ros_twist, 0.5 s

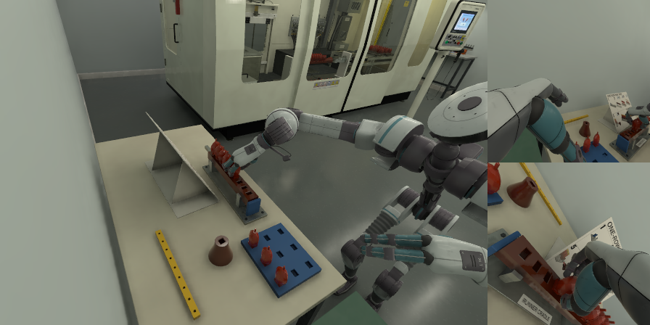R 716 -489 134, -2 -48 -88, 100 -6 1, 36, tips 19 29 153, 34 85 155, 8 85 154. L 710 103 321, 8 -76 -65, -89 24 -39, 119, tips 21 14 152, 30 -130 154, 6 -130 154. Base. Camera 1212 187 769, -50 -64 -58, -82 56 9

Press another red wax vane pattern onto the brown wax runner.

right_twist: {linear: {x: -0.001, y: 0.000, z: 0.009}, angular: {x: 0.00, y: 0.00, z: 0.00}}
right_gripper: {position: 0.021}
right_thumb: {thumb_x: -0.007, thumb_y: -0.035, thumb_z: 0.017}
right_index: {index_x: 0.004, index_y: 0.020, index_z: 0.008}
right_middle: {middle_x: 0.001, middle_y: 0.017, middle_z: 0.007}
left_twist: {linear: {x: 0.000, y: 0.000, z: 0.000}, angular: {x: 0.00, y: 0.00, z: 0.00}}
left_gripper: {position: 0.119}
left_thumb: {thumb_x: 0.000, thumb_y: 0.000, thumb_z: 0.000}
left_index: {index_x: 0.000, index_y: 0.000, index_z: 0.000}
left_middle: {middle_x: 0.000, middle_y: 0.000, middle_z: 0.000}
cmd_vel: {linear: {x: 0.000, y: 0.000}, angular: {z: 0.000}}
